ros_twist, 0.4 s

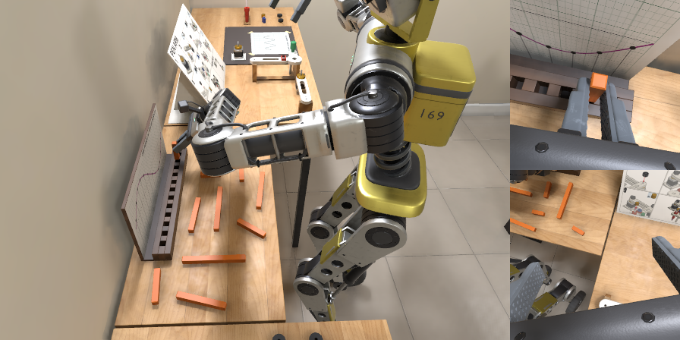R 335 -279 377, 41 41 -82, 71 -70 1, 110. L 552 64 86, 67 23 -71, 33 -94 1, 13. Base. Camera 101 781 769, 21 -69 -69, -96 -29 0

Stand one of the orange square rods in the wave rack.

right_twist: {linear: {x: 0.000, y: 0.000, z: 0.000}, angular: {x: 0.00, y: 0.00, z: 0.00}}
right_gripper: {position: 0.110}
left_twist: {linear: {x: 0.000, y: 0.000, z: -0.014}, angular: {x: 0.02, y: 0.01, z: 0.00}}
left_gripper: {position: 0.000}
cmd_vel: {linear: {x: 0.000, y: 0.000}, angular: {z: 0.000}}
